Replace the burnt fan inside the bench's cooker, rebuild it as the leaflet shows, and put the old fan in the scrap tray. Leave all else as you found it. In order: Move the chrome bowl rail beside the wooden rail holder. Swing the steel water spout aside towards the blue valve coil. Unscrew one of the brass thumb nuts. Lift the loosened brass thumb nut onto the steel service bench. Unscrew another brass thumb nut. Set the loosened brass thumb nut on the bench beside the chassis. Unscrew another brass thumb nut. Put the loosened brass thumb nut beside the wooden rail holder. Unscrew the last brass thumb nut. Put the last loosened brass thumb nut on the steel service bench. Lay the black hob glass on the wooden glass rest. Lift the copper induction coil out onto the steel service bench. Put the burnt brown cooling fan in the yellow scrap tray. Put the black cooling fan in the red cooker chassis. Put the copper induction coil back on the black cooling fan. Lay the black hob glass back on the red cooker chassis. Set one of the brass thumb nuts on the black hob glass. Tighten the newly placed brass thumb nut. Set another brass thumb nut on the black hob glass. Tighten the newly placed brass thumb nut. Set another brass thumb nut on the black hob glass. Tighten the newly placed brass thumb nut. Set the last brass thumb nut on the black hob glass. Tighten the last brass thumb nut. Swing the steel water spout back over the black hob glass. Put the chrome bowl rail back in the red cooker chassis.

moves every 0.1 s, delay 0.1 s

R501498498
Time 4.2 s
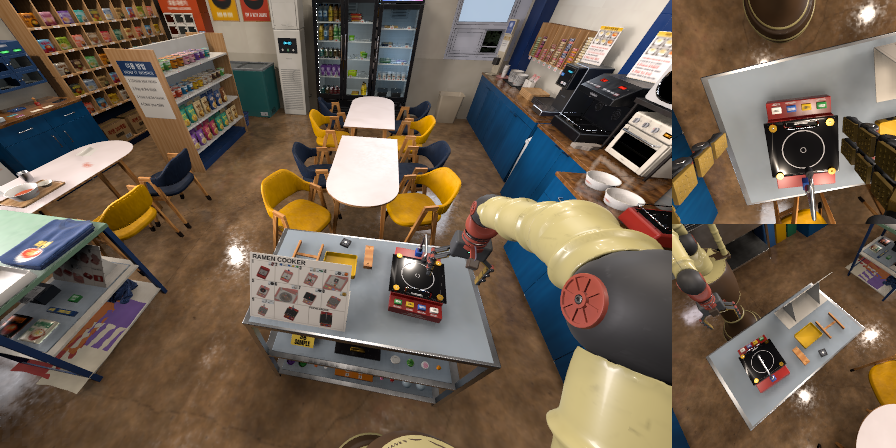C545 R587668356502600500407501536132e558550267 E519544

E508502
E530508
E561516
E595524
E622532
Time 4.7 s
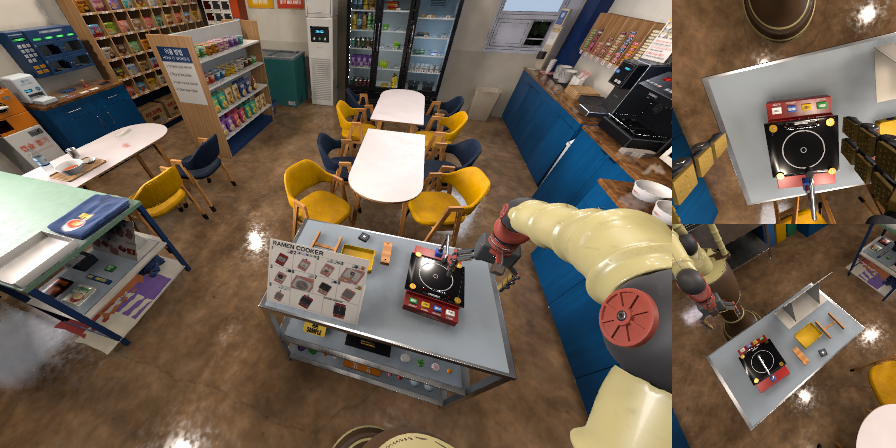C548 R612667334501600499416502554132e565549254 E532547

E641537
E649539
E645537
E630533
E604527
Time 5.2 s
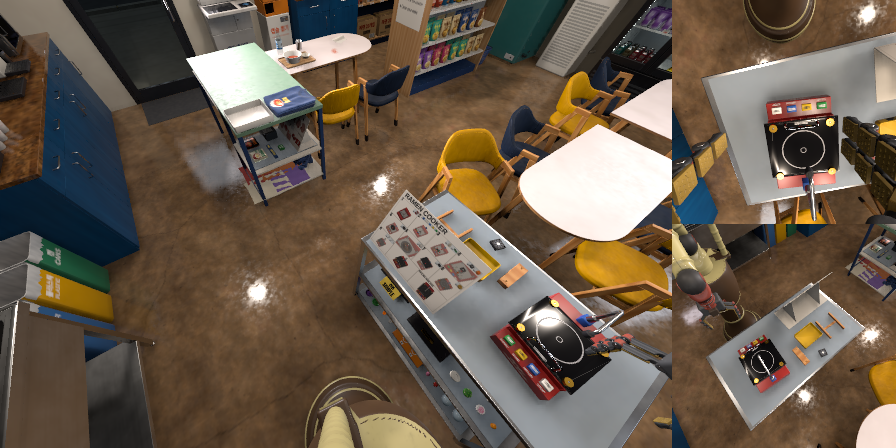C559 R652663226501600499477502597132e563545200 E576558

R499499499 E570518
hold
hold
hold
hold
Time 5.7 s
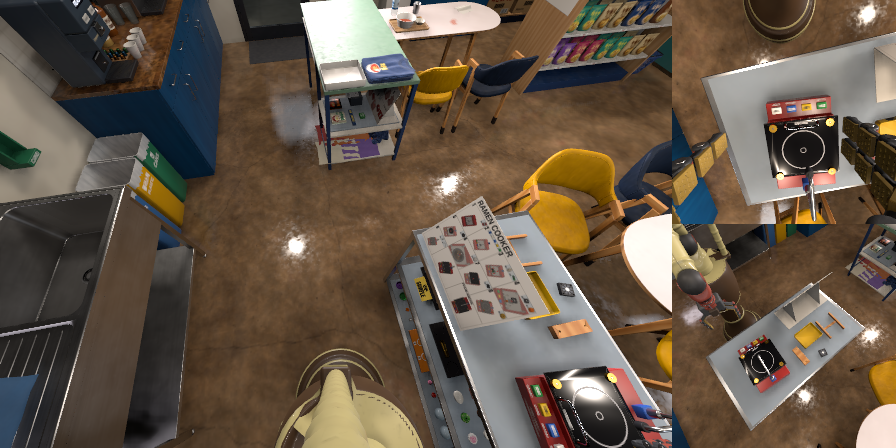C562 R647662189500600498501502600132e554544185 E590562

hold
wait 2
B501503500
B505511500
B510522500
B514533500
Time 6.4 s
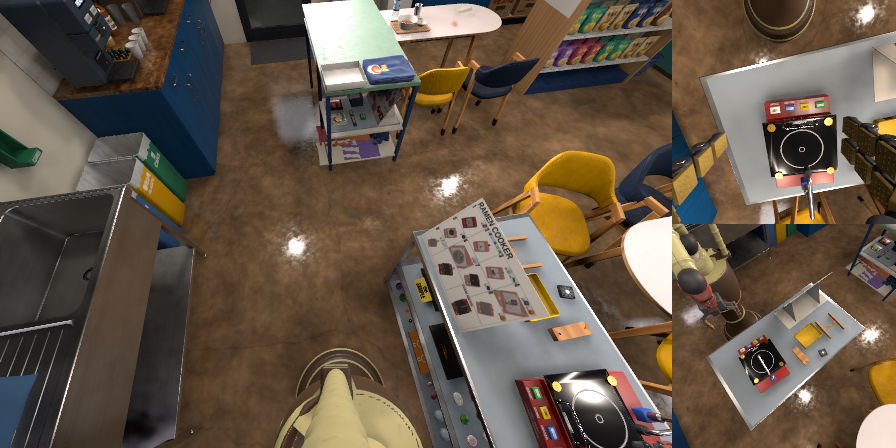C562 R647662190500600499501501600132e555545187 E590562

B518543500
B522551500
B524556501
B524558501
B524557500
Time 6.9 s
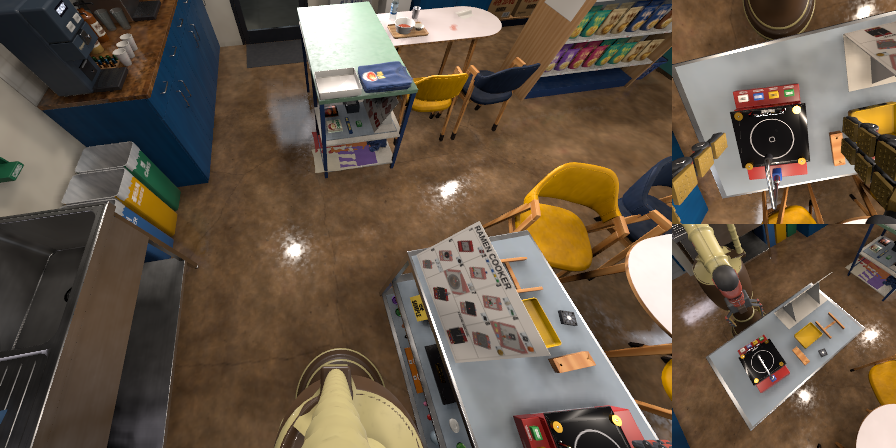C562 R647662189500600498501502600132e554544185 E590562

B523554500
B521549500
B517541500
B513530500
B508519500
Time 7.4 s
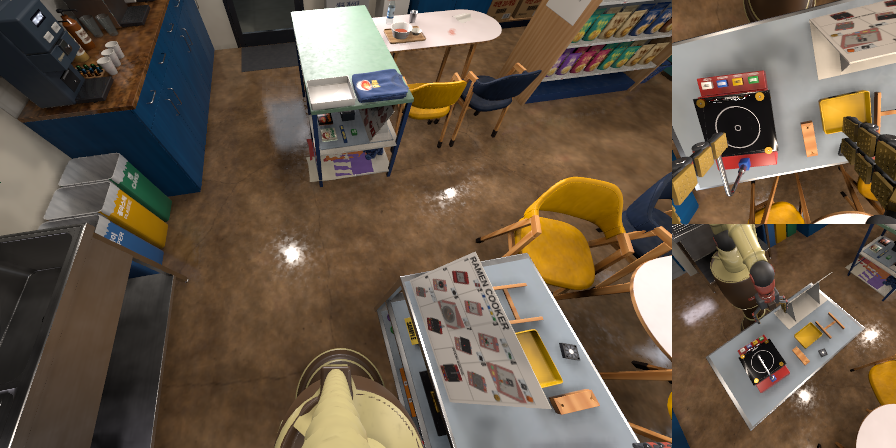C563 R646662187500600498501502600132e553543182 E590562

hold
hold
hold
hold
hold
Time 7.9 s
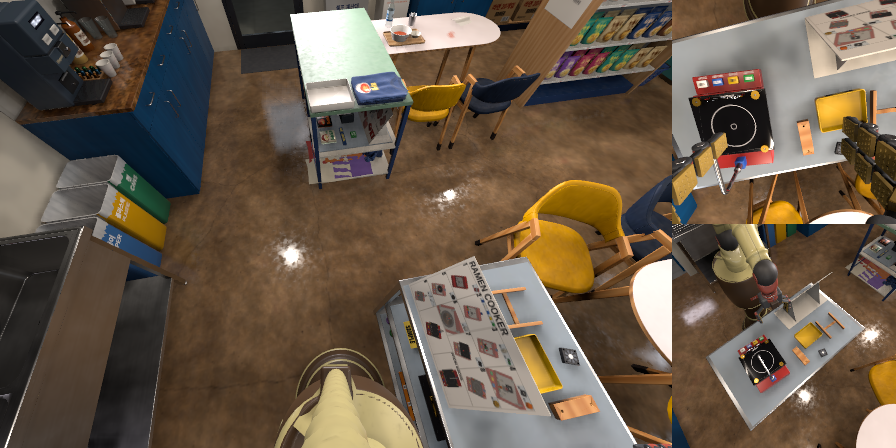C562 R647662189500600499501501600132e554544186 E590562

R500499502 E498500
E486499
E464497
E436495
E407492
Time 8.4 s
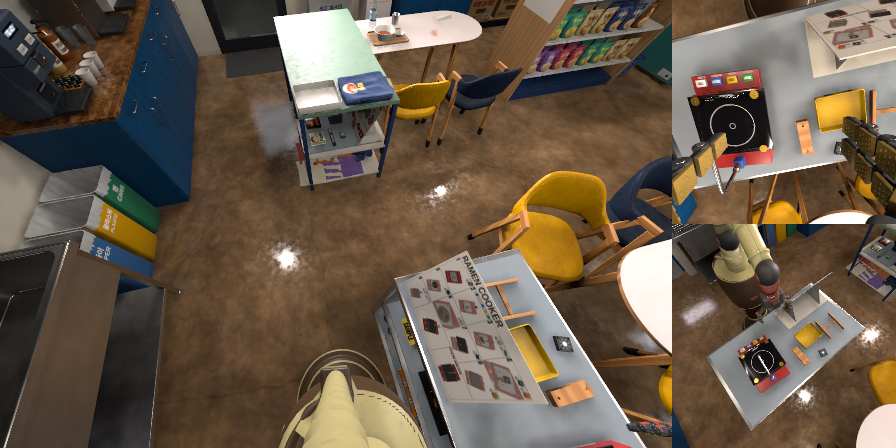C562 R651662208500600498488502599132e559544192 E582561

E381490
E359488
E343487
E334486
E331486
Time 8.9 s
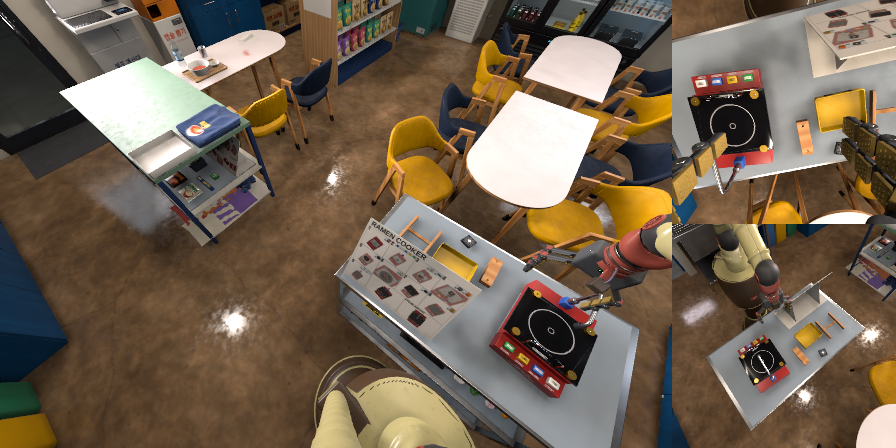C558 R624663320501600499424502565132e568545246 E539558

E335486
E346487
E363489
E385490
E412493
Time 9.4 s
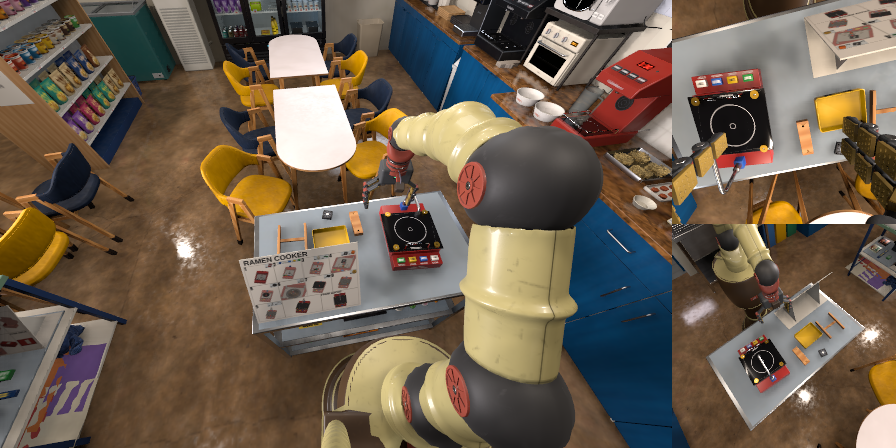C555 R519664385502600500401502489132e533547294 E493554

E442495
hold
hold
hold
hold
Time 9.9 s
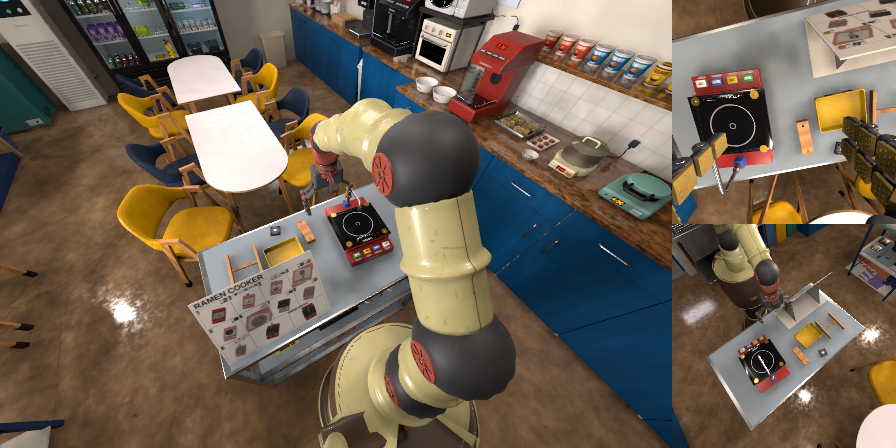C553 R487665387501600501405502469132e519547300 E481553

hold
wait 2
R512507502500509500460
R523517505500520500460
R531528508500529500460
R534534511500535500500
